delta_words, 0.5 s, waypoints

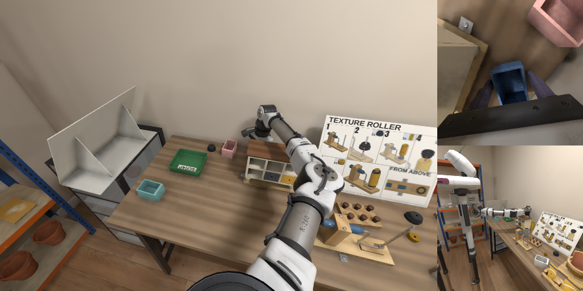R 184 578 612, -6 100 -3, -47 0 89, 74. Base. Camera 613, 0 65 76, 100 0 0

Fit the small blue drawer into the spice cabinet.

R down 4 tipaway 0 close 40 B500500500
